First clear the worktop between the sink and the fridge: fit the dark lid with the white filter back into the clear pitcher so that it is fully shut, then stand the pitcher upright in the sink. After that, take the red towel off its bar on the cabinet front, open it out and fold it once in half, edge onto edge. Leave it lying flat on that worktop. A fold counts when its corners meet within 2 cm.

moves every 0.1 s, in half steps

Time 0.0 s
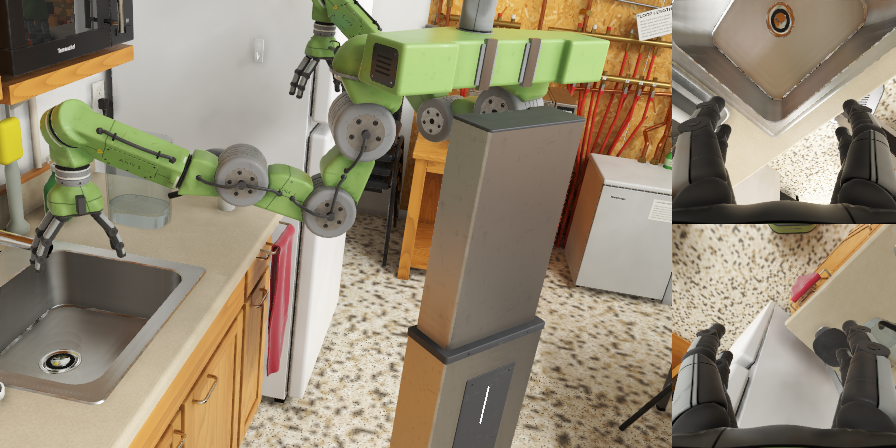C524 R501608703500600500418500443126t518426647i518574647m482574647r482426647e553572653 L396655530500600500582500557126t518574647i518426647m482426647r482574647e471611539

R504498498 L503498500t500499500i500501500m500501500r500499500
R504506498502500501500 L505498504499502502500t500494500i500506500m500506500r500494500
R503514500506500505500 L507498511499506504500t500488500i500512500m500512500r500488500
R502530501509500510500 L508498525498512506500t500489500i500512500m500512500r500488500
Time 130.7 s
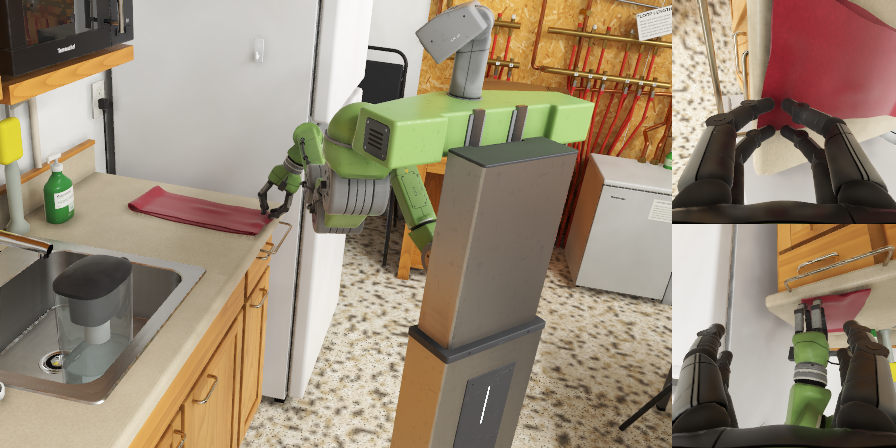C524 R513672693435561544443500418126t518426647i518574647m482574647r482426647e590684620 L471697699458590505410457510005t518504646i518482647m482483647r482503647e511643619

L500504497i500505500m500505500
L500504497t500496501i500505500m500506500r500497500
L498500499i500505500m500505500
L499498502t500497500i500505500m500506500r500497500
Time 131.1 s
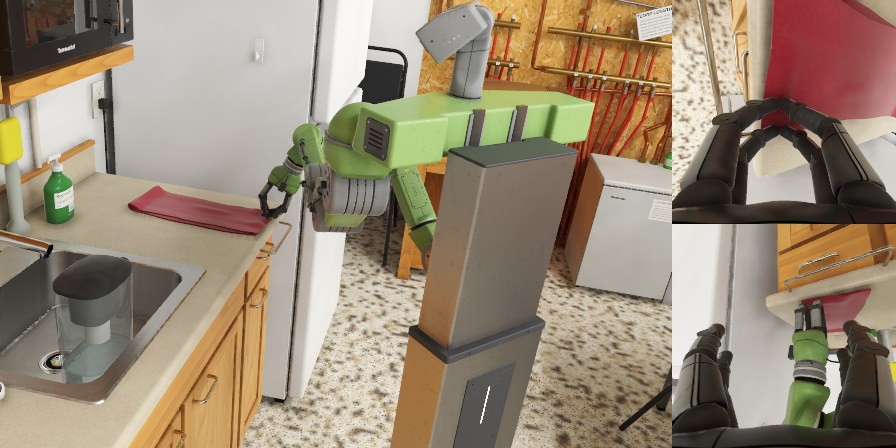C524 R513672693435561544443500417126t518426647i518574647m482574647r482426647e590684620 L471698699458590505410457510000t518501647i518487647m482488647r482502647e511643619

L497498503i500506500m500506500
L496498505i500506499m500507499
L495498503i500507499m500508499
L493498502i500508499m500508499
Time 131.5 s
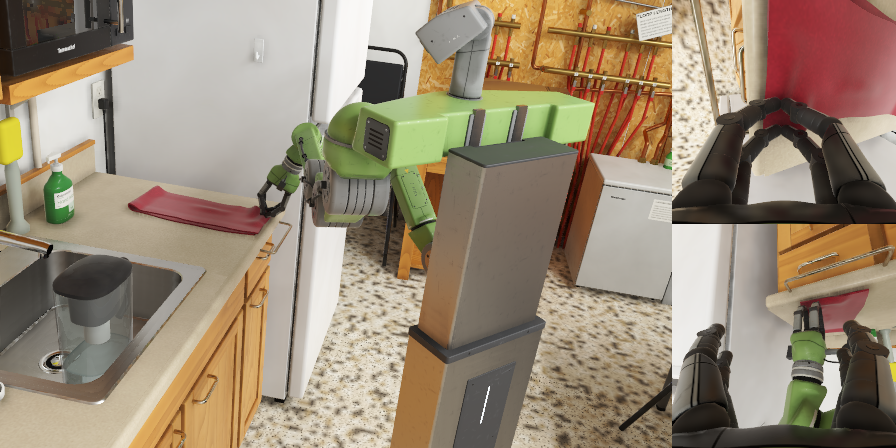C524 R513672693435561544443500418126t518426647i518574647m482574647r482426647e590684620 L470698701458590505410457510000t518503648i518490648m482491648r482504648e510641621

L493498502m500509499
L494498501i500508498m500509498
L496498499t500496498i500507497m500508497r500493497
Lt500486493i500520490m500521489r500479489
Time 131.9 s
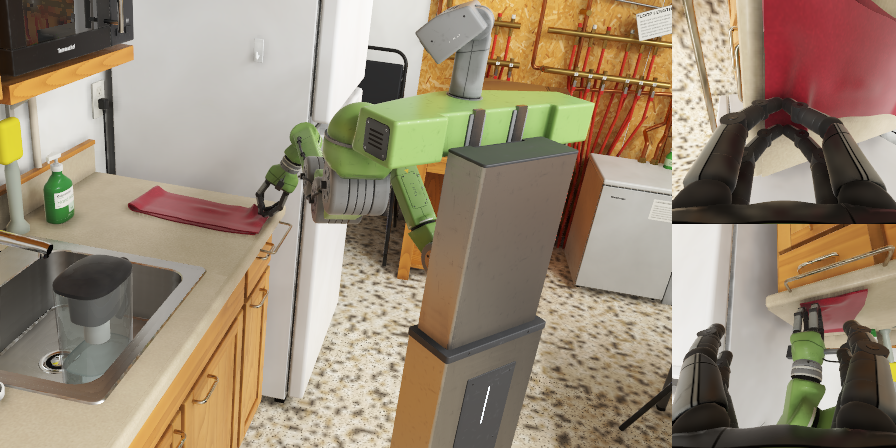C524 R513672693435561544443500418126t518426647i518574647m482574647r482426647e590684620 L469698702458590505410457510000t518504648i518492648m482493649r482505649e509639622

Lt500477487i500532481m500532479r500467479
Lt500473483i500538475m500538473r500461472
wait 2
Li500537475
hold
L499498494
hold
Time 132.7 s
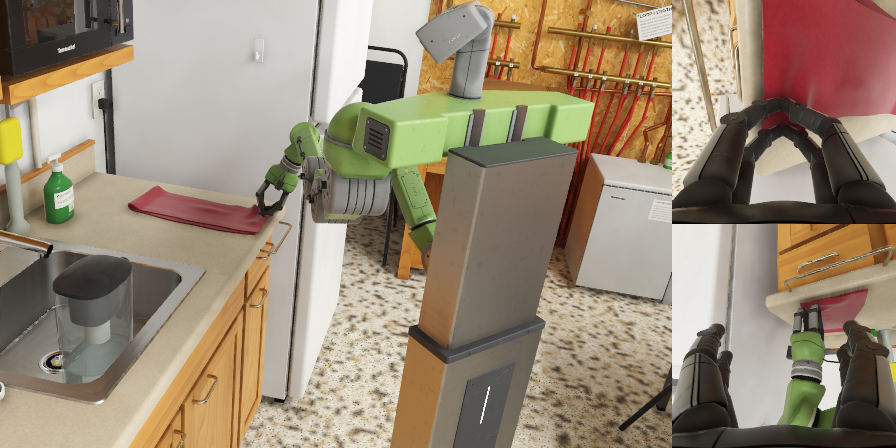C524 R513672693435561544443500417126t518426647i518574647m482574647r482426647e590684620 L469698701458591505410457510000t518501647i518492648m482495648r482504648e509639622

hold
hold
L500498497
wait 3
L501496496
L501494496
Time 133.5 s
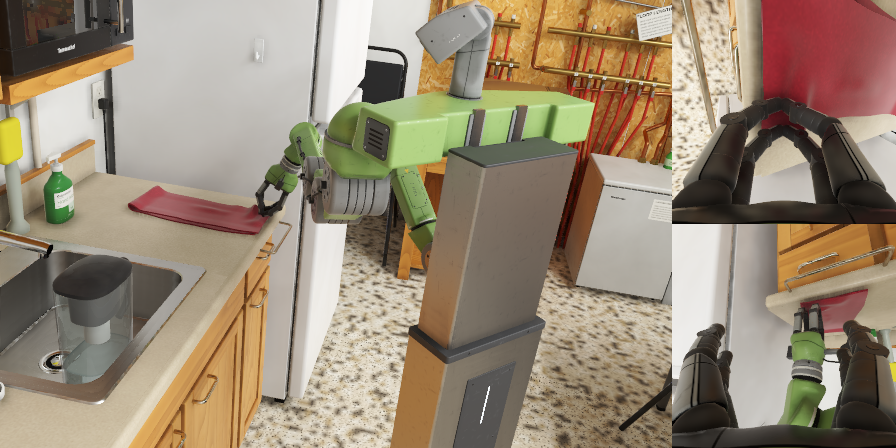C524 R513672693435561544443500417126t518426647i518574647m482574647r482426647e590684620 L468698701458591505410457510000t518501647i518492648m482495648r482504648e509639622

L501492496
L501488496
L502480494
L504474493
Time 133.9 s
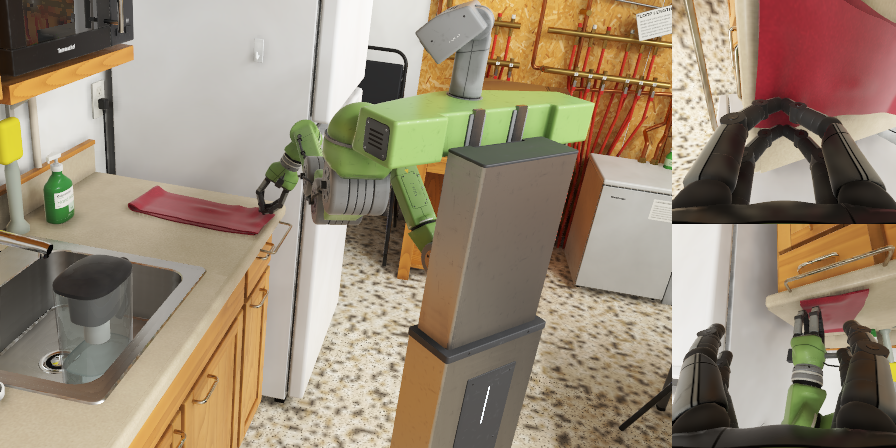C524 R513672693435561544443500417126t518426647i518574647m482574647r482426647e590684620 L469696701458590505410457510000t518501647i518492648m482495648r482504648e509639622

L505464491
L506458489t500476484m500536474r500463473
L506450484t500491492i500521486m500521486r500479485
L509448476499502502500t500520500i500489498m500488498r500513498
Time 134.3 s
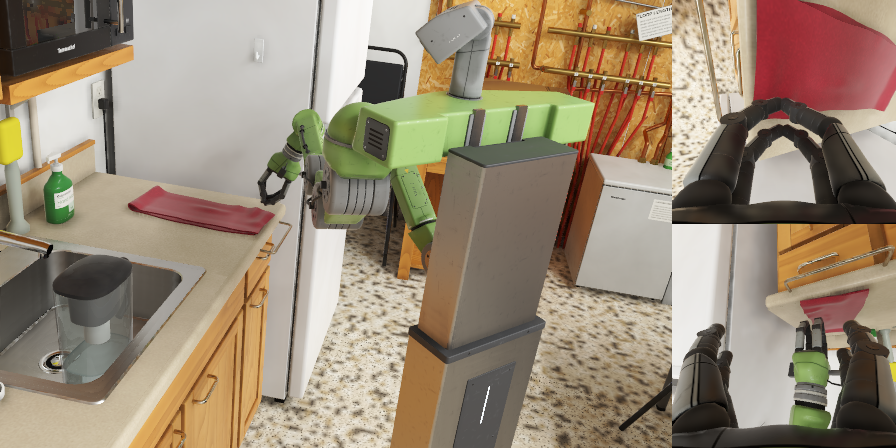C524 R513672693435561544444499417126t518426647i518574647m482574647r482426647e590684620 L470687699458590505410457510000t518502647i518493647m482494648r482504648e510638620

L512442471500504503500t500540500i500470500m500464499r500531500
L511440465500504503500t500537501i500466502m500464501r500539501
L511438462499504504500t500526499i500470501m500470500r500532500
L514438462497504503500m500486499
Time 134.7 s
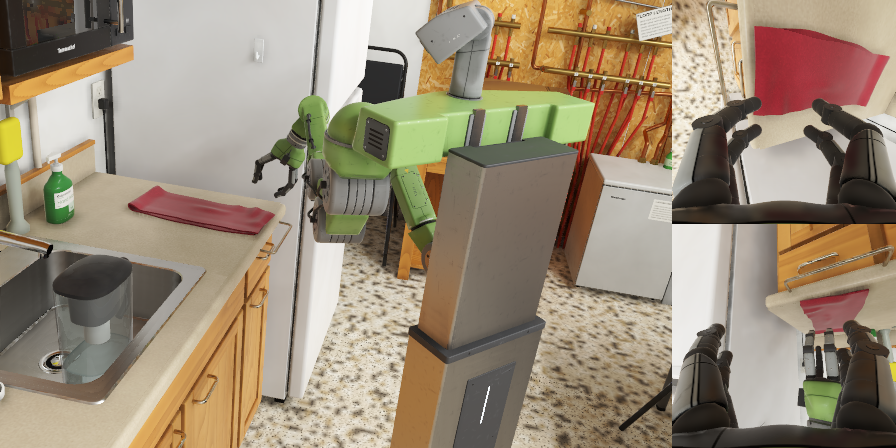C524 R513672693434561544444499417126t518426647i518574647m482574647r482426647e590684620 L472674693456589508412455513062t518541647i518463647m482461647r482538648e512638614

L512442463497504503500t500503500r500507499
L510446466499504504500i500498500m500498500r500502500
L508460475
L504472483499502502500
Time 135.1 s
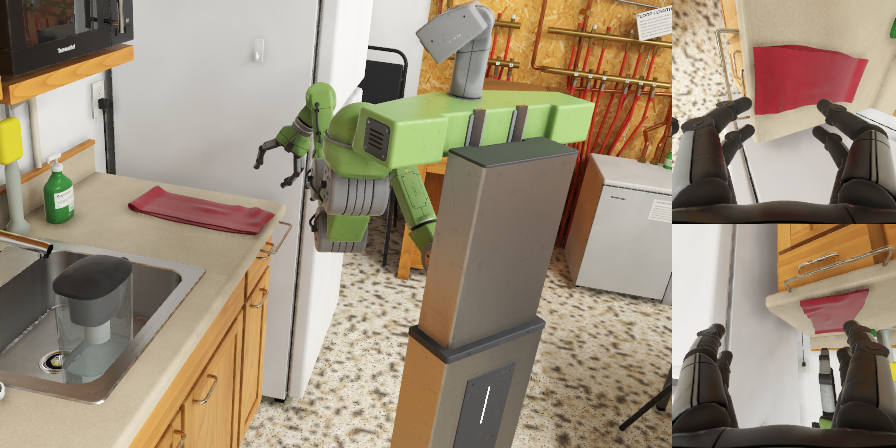C524 R513672693434561544444499417126t518426647i518574647m482574647r482426647e590684620 L474663687454588509413453515072t518544647i518456647m482456647r482544647e514636610

L502486491t500499500m500501500r500499500
hold
hold
Lm500501500
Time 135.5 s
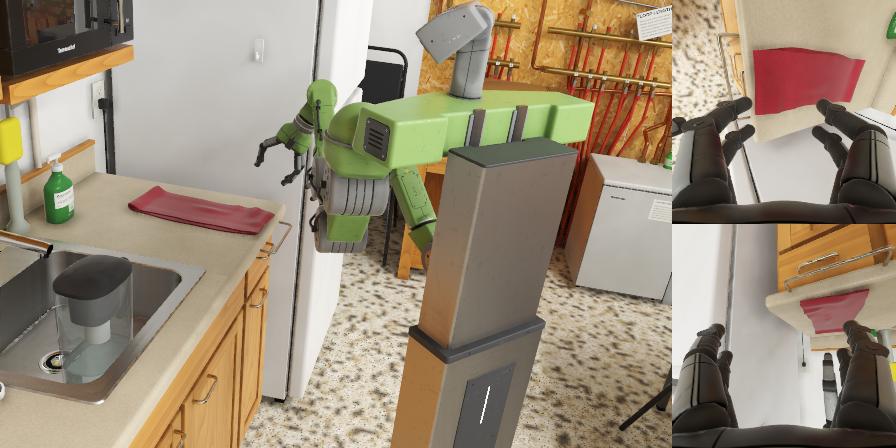C524 R513672693435561544444500417126t518426647i518574647m482574647r482426647e590684620 L475661686454588509413453516071t518543647i518456647m482456647r482544647e514635609

hold
L492504501504496498500
L481512510510492498500
Re499502502 L465522520518488497500e483512502
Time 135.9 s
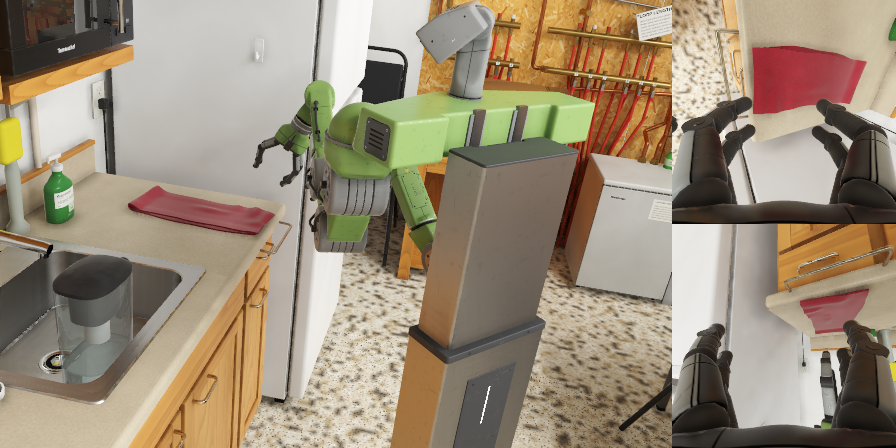C524 R513672693435561545443500417126t518426647i518574647m482574647r482426647e590684620 L473663687454588510412453512071t518543647i518456647m482457647r482544647e513636610

L453532528527482496500
L446538533529480496500
L442538538532480496500
L442538538534478497500
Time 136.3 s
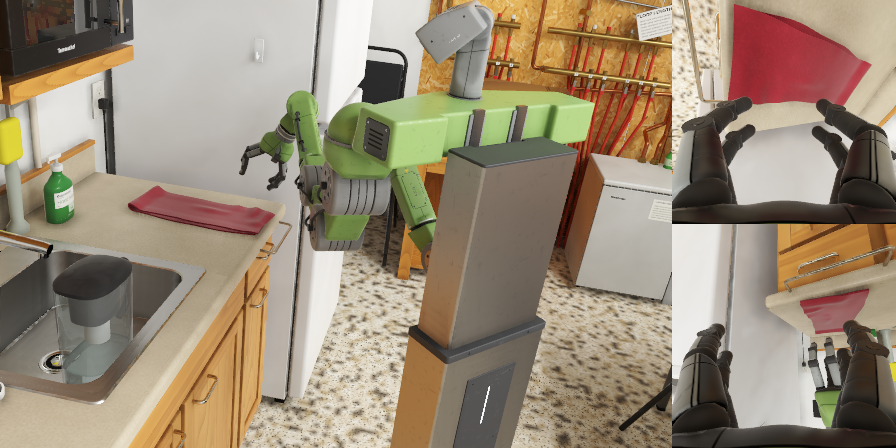C524 R513672693435561545443500418126t518426647i518574647m482574647r482426647e590684620 L462671695455587521411456490071t518543647i518456647m482457647r482543647e507642611

L442538538534478497500
L442540538535478495500
L444540536535480495500
L450542532528482497500
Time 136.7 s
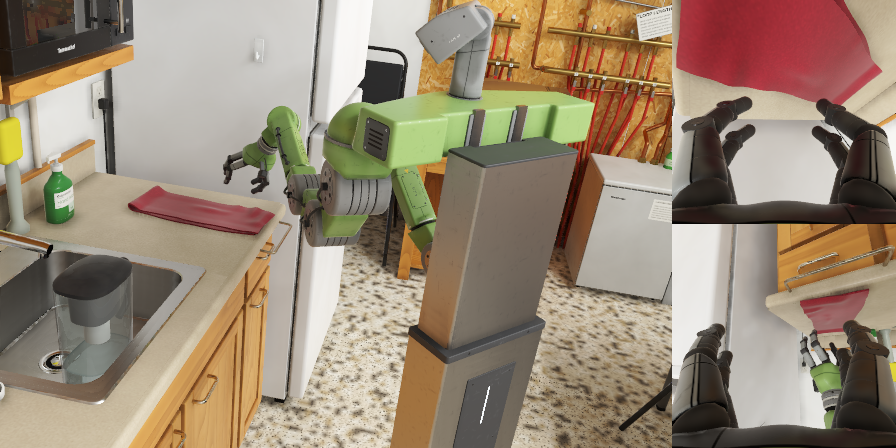C524 R513672693435561545443500418126t518426647i518574647m482574647r482426647e590684620 L449679704453582533413464466071t518543647i518456647m482457647r482543647e502648612

L459540528523486498500
L472540521514492499500
L483538514508498499500
L491528508
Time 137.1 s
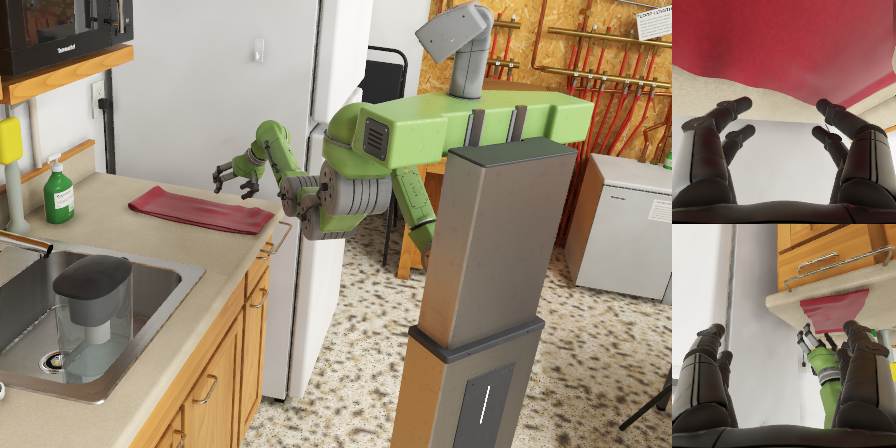C524 R513672693435561545443500418126t518426647i518574647m482574647r482426647e590684620 L442688710452579538416469456071t518543647i518456647m482457647r482543647e499649613

L495520503
L497508500502500501500
L500502497
hold
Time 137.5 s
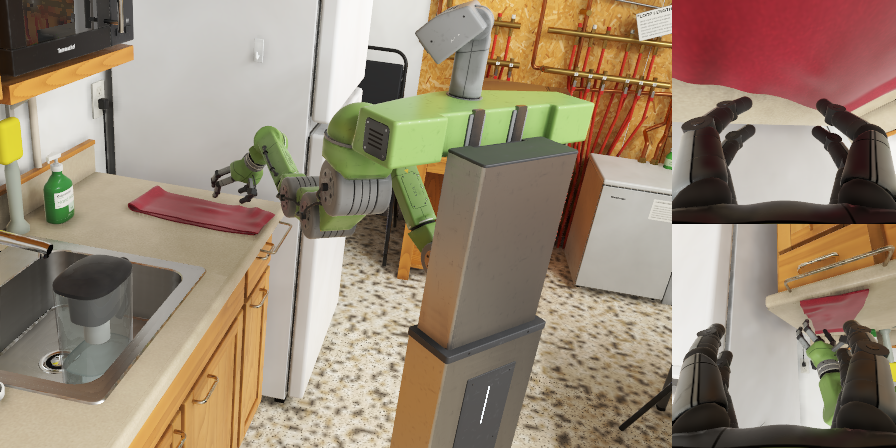C524 R513672693435561544443500418126t518426647i518574647m482574647r482426647e590684620 L441691711451578539416469456071t518543647i518456647m482457647r482543647e498650614

hold
L503502497
L500506497
L500510497
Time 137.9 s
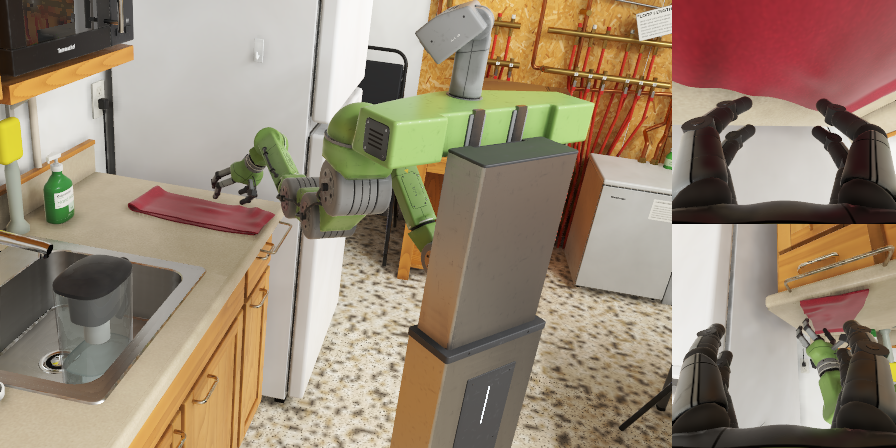C524 R513672693435561544443500417126t518426647i518574647m482574647r482426647e590684620 L441692710451578539416469456071t518543647i518456647m482457647r482543647e498650614

L500510497
L503512497
L501512496
L501508496
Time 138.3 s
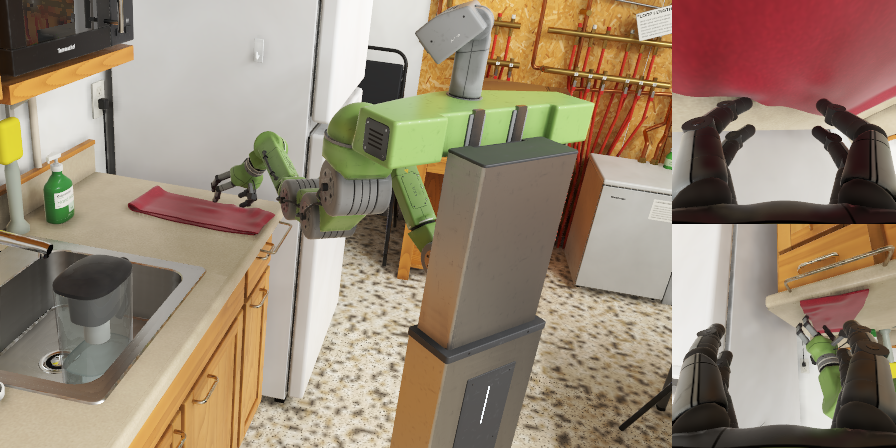C524 R513672693435561544443500417126t518426647i518574647m482574647r482426647e590684620 L441695710451578539416469456071t518543647i518457647m482457647r482543647e498651613

L500504497
L498502499
L494502498
L490500499i500500499
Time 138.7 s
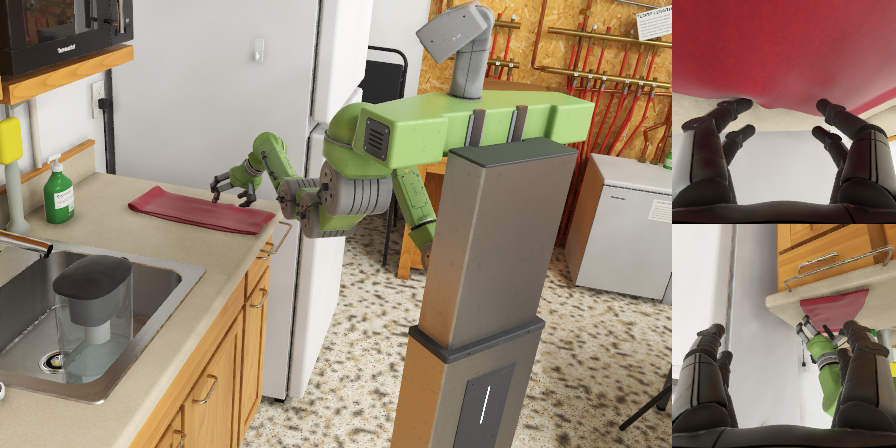C524 R513672693435561545443500418126t518426647i518574647m482574647r482426647e590684620 L441695710451578539416469456071t518543647i518457647m482457647r482543647e498651613

L490500499
L490500499
L490500499i500501500
L490498499
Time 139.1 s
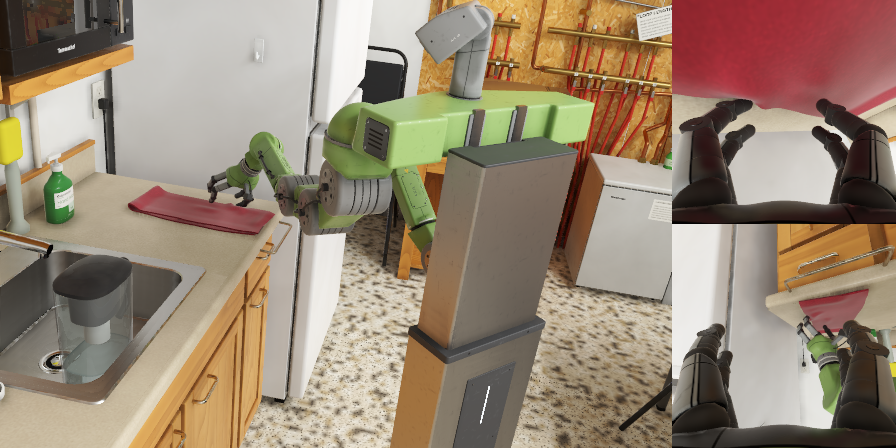C524 R513672693435561544443500417126t518426647i518574647m482574647r482426647e590684620 L438696711451578539416469456070t518543647i518457646m482457647r482543647e497649614

L490498499
L492498501
L494498498i500500501
L497498497
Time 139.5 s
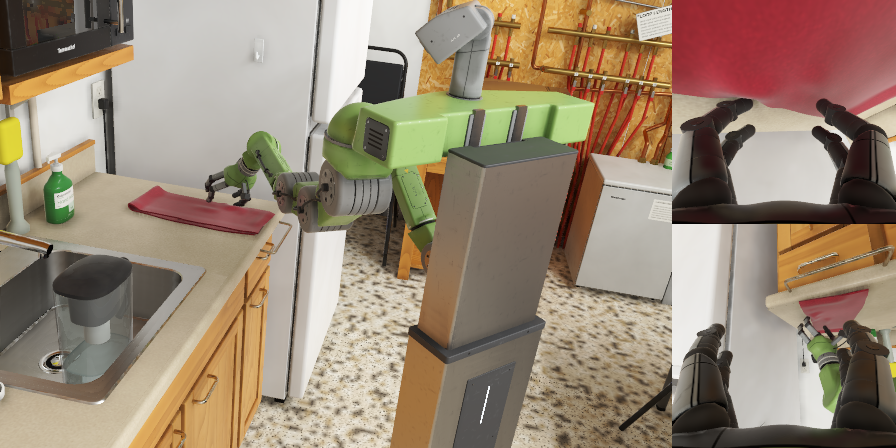C524 R513672693435561544443500417126t518426647i518574647m482574647r482426647e590684620 L437696711451578539416469456070t518543647i518457646m482457647r482543647e496648615

hold
hold
L500496497
L500492497i500499500
L500484497
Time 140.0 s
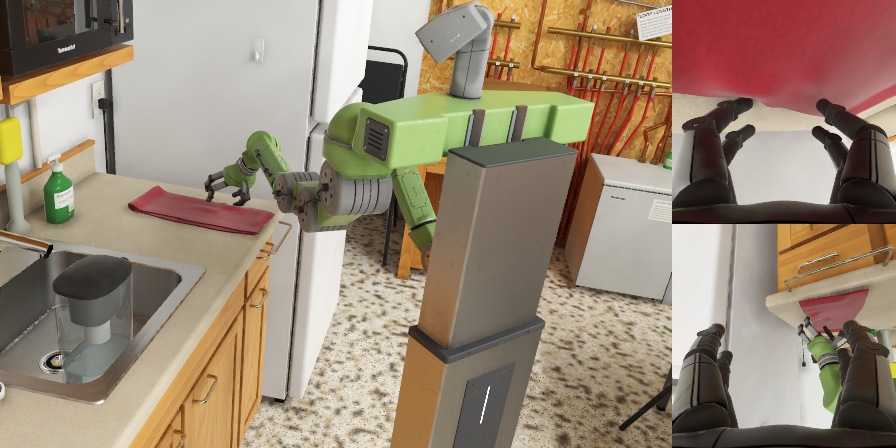C524 R513672693435561544443500417126t518426647i518574647m482574647r482426647e590684620 L436695711451578539416469456070t518543647i518457647m482457647r482543647e496648615

L501476496t500503500i500497500m500497500r500503500
L501466490t500508500i500491500m500492500r500508500
L498458483498502499500t500514500i500486500m500486500r500514500
L495456475497506497500t500518500i500483500m500483500r500517500
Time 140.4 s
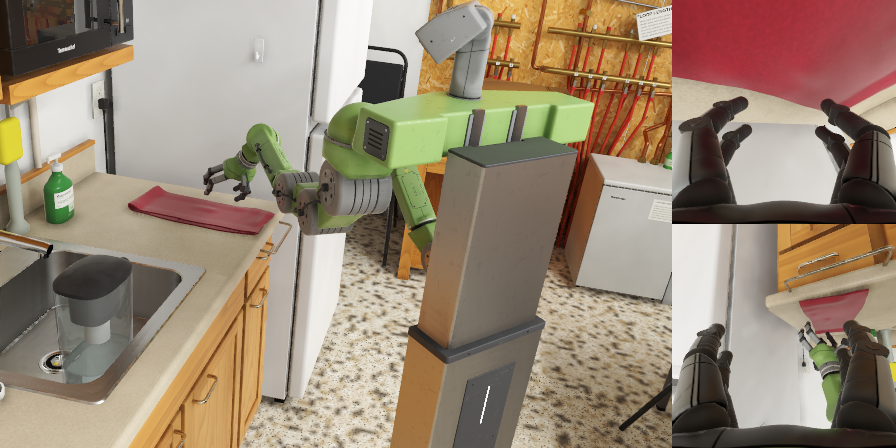C524 R513672693435561544444500417126t518426647i518574647m482574647r482426647e590684620 L436689710452578539415469457085t518551647i518449647m482450647r482550647e495648614

L490462468495512493500t500517500i500482500m500482500r500518500
L486472460489520488500t500517499i500482499m500482499r500518499
L483476455486526486500t500514498i500484497m500483497r500516497
L482480453486530483500t500510498
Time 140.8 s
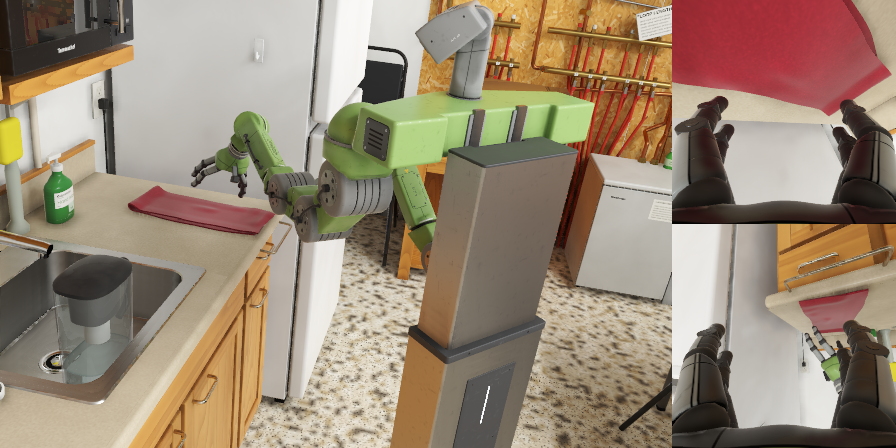C524 R513672693435561544444500417126t518426647i518574647m482574647r482426647e590684620 L434683704461583539409472468125t518571646i518429647m482430647r482570647e491647610

L482482453486530483500
L482482453486530483500t500503499
L483482455486532483500t500500499
L483482455486532483500r500501500
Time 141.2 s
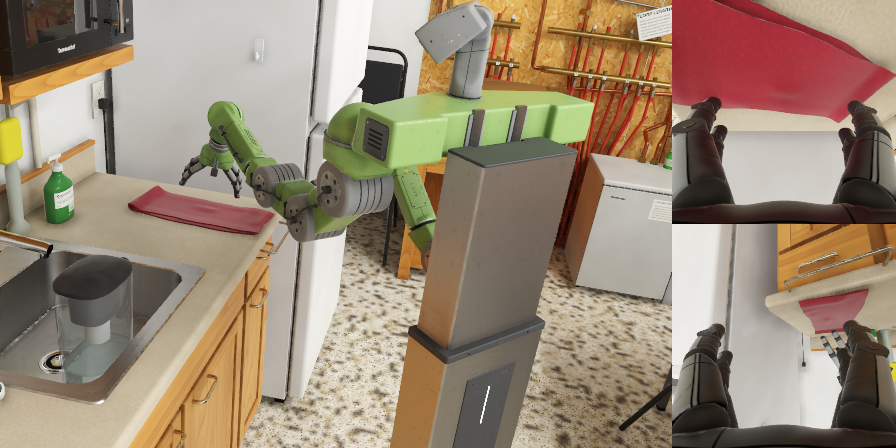C524 R513672693435561544444500417126t518426647i518574647m482574647r482426647e590684620 L431679694480591537402482492126t518578644i518423645m482422644r482577644e483640607

L483482455486530483500
L483482455484528484500
L485484459486526486500
L490486468489520488500
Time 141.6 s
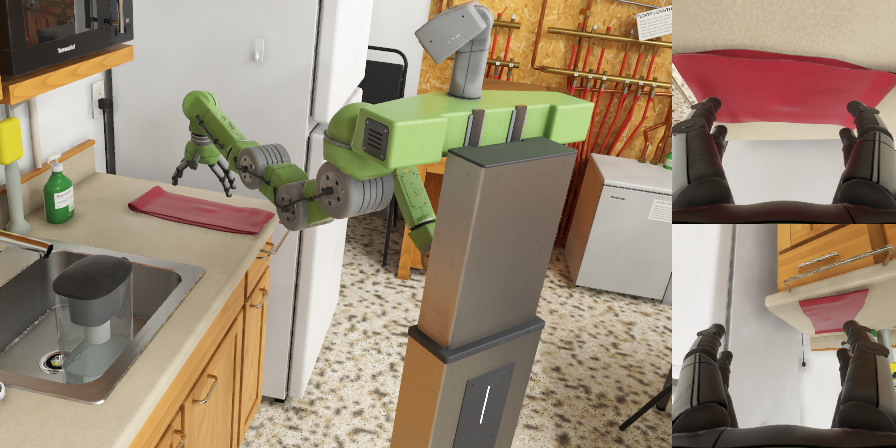C524 R513672693435561545444500417126t518426647i518574647m482574647r482426647e590684620 L427676683501596529402495518126t518577644i518423644m482422644r482578644e474629606

L495490478494514492500
L497494487e487488503
L502498494e493502505
hold
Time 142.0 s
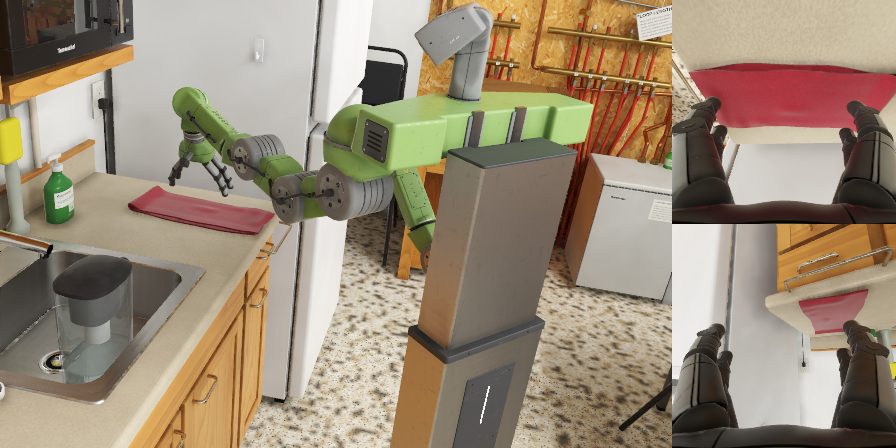C524 R513672693435561544444500417126t518426647i518574647m482574647r482426647e590685620 L426675680506596526403500524126t518577644i518423644m482422644r482578644e472625606

hold
L503498497500500500500
hold
R501502498 L503502497
R501516498e500510500 L503516497e499514504
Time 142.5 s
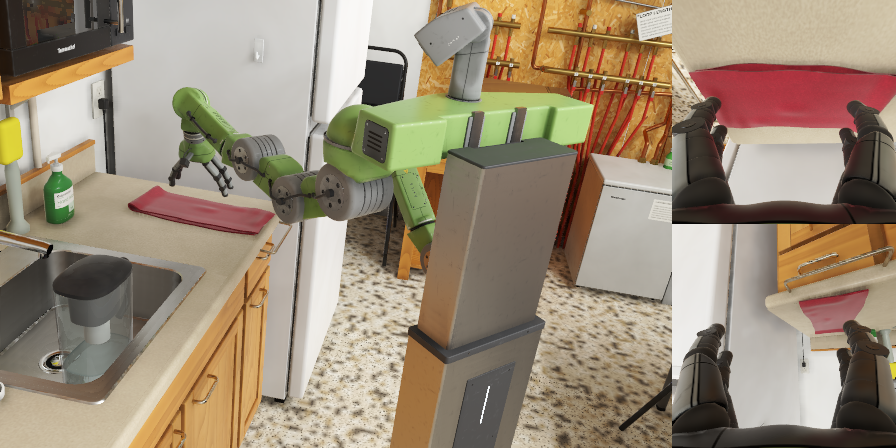C524 R513673693435561545443500418126t518426647i518574647m482574647r482426647e590685620 L426675681506596526403500524126t518577644i518423644m482422644r482578644e472625606

R501532498e503524497 L504532498e499528504
R501540498e501532498 L504538498e499534504
R501536498e500532500 L501534498e499532502
R504530498e499530502 L503530497e499528502
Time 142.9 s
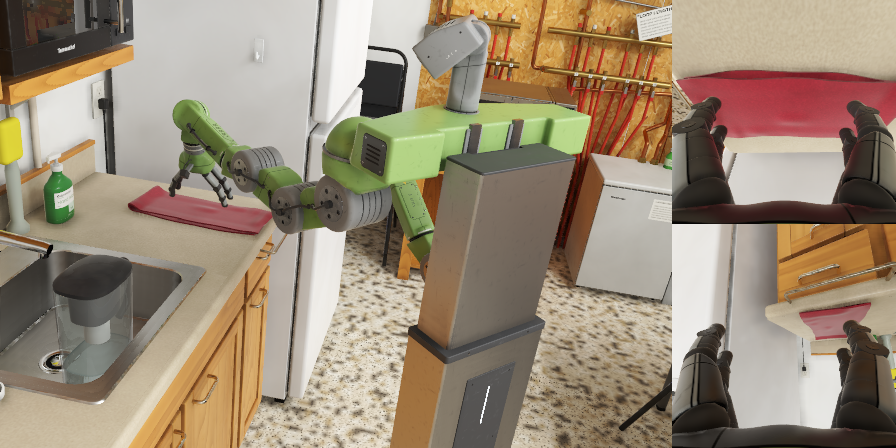C524 R513681693435561544444500417126t518426647i518574647m482574647r482426647e590691619 L426684681506597525403500524126t518577644i518423644m482422644r482578644e472632606

R504526498e497528503 L503526497e499526502
R501528498e497528503 L503528497e497528503
R501528498e497528503 L503526497e497528503
R501528498e497528503 L503526497e499526502
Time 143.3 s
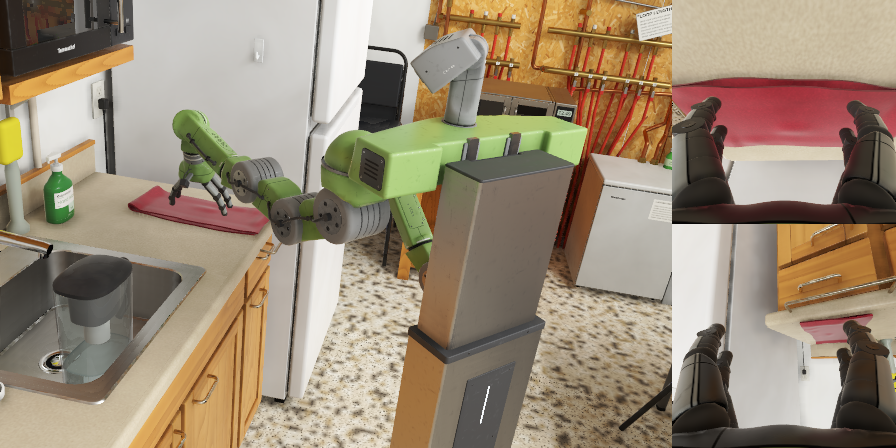C524 R513687693435561544444500417126t518426647i518574647m482574647r482426647e590698619 L426690681506596526403500524126t518577644i518423644m482422644r482578644e472639606

R501528498e497528503 L503526497e499526504
R501522498e495526506 L504522498e499524504
Re494518511 Le499514504
L503500497
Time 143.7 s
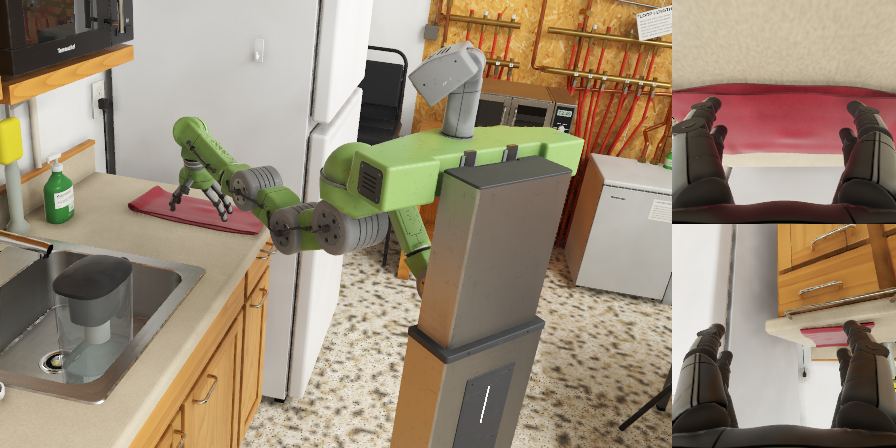C524 R513691693435561545443500418126t518426647i518574647m482574647r482426647e590703620 L426694681506596526403500524126t518577644i518423644m482422644r482578644e472644606

hold
hold
hold
L503502497
L503506497
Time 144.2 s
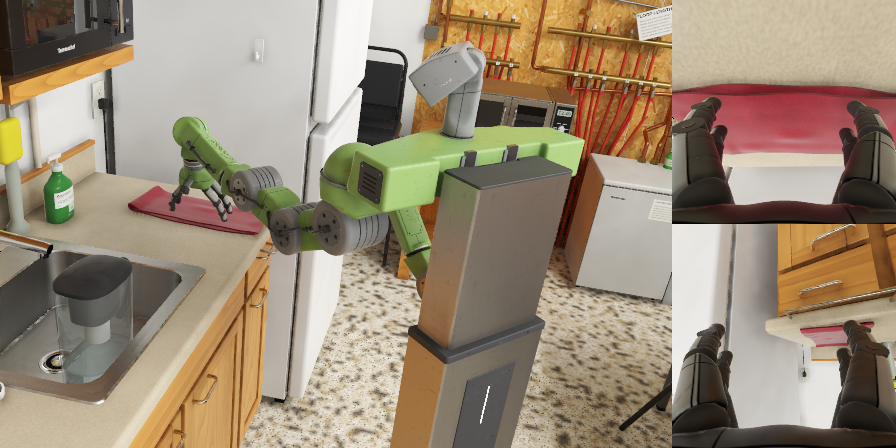C524 R513691693435561545443500418126t518426647i518574647m482574647r482426647e590703620 L426694681506596526403500524126t518577644i518423644m482422644r482578644e472644606

L503508500
L503512500
L504512498
hold
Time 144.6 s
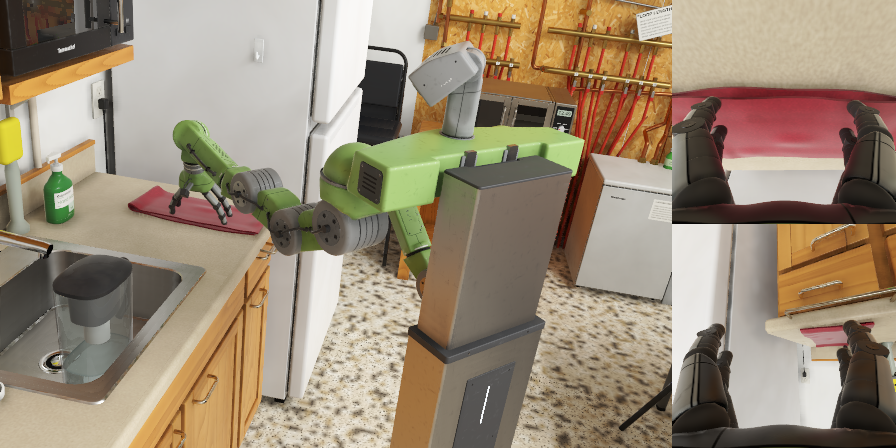C524 R513691693435561545443500417126t518426647i518574647m482574647r482426647e590703620 L426696681506597525403500524126t518577644i518423644m482422644r482578644e472646606

hold
L501498498
L501500498
hold
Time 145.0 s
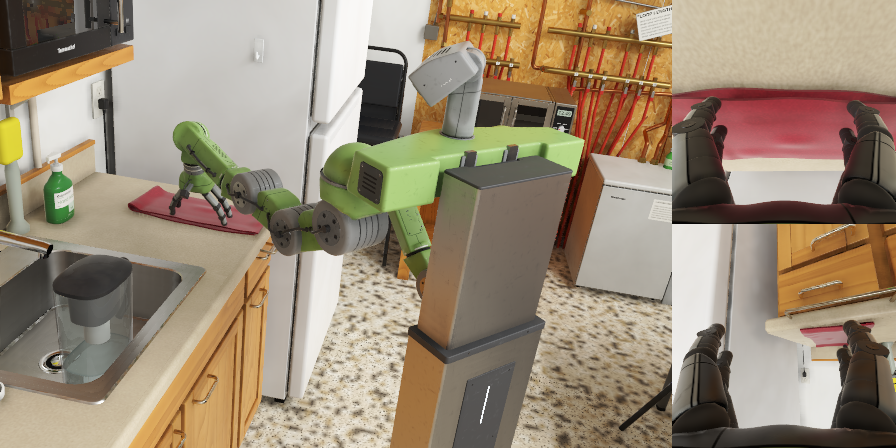C524 R513691693435561545443500417126t518426647i518574647m482574647r482426647e590703620 L426697681506596526403500524126t518577644i518423644m482422644r482578644e472646606

L503502497
L502502494
L502502491
L500500484
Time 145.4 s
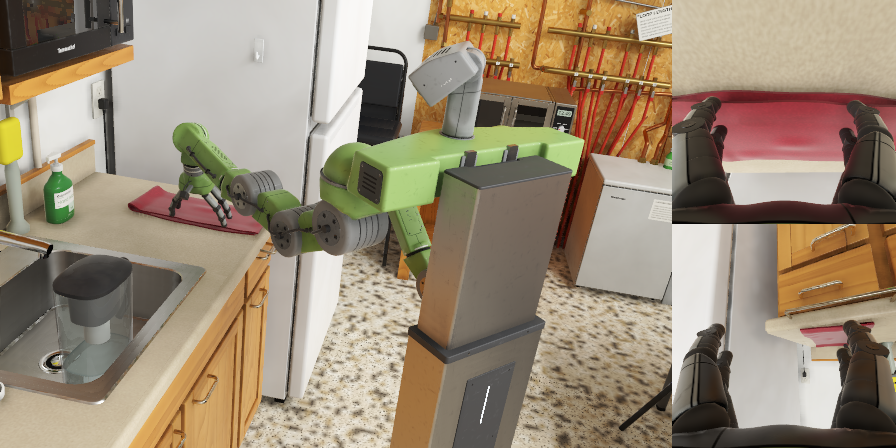C524 R513691693435561544443500417126t518426647i518574647m482574647r482426647e590703620 L426698680506596525403500524126t518577644i518423644m482422644r482578644e472647606

L498500477
L497502466
L495502456
L493502450
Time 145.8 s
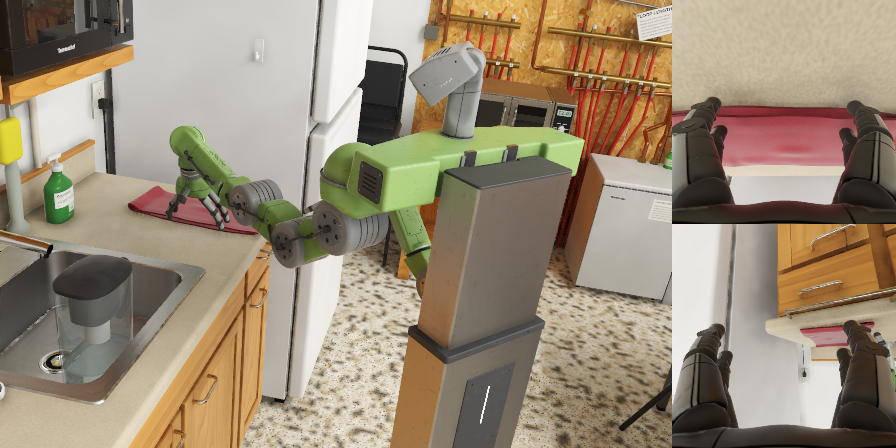C524 R513691693435561544444500417126t518426647i518574647m482574647r482426647e590703620 L425698674506596526403500524126t518577644i518423644m482422644r482578644e472652601

L491502445
L491504443
L491502443
L492504441
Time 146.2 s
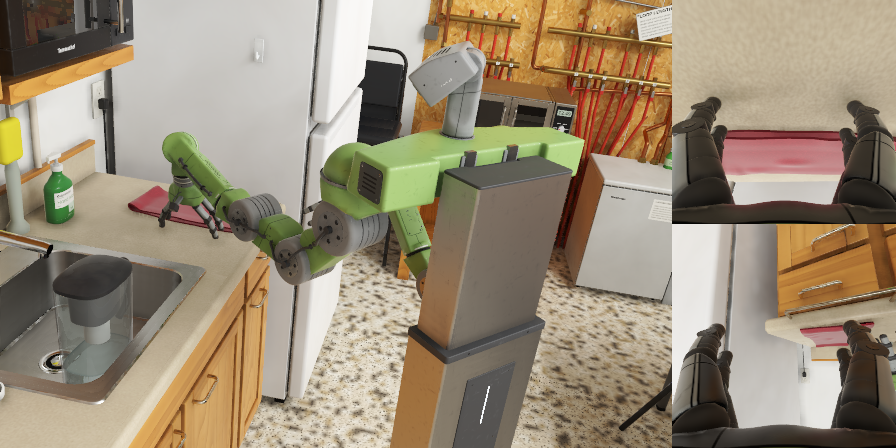C524 R513691693435561544444500417126t518426647i518574647m482574647r482426647e590703620 L422699662506596526403499524126t518577644i518423644m482422644r482578644e473657593

L492502444
L491502445
L493502450
L493504458
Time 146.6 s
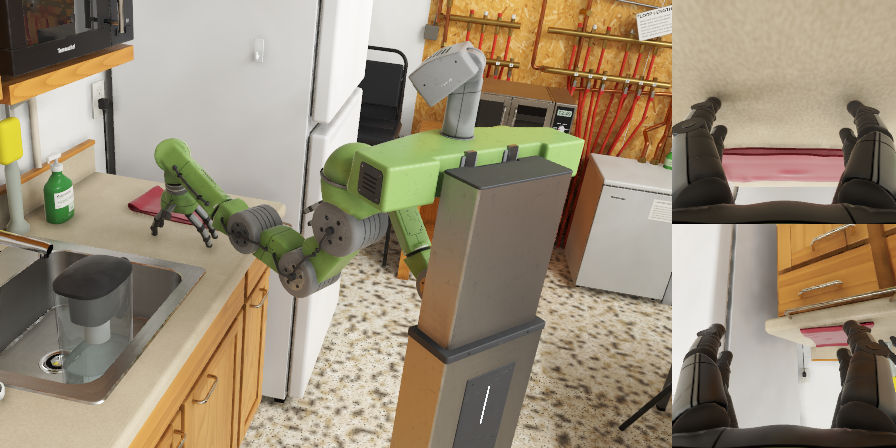C524 R513691693435561544444500417126t518426647i518574647m482574647r482426647e590703620 L421700652506596526403499524126t518577644i518423644m482422644r482578644e474661586

L496504468
L499504479
L500504487
L501500493
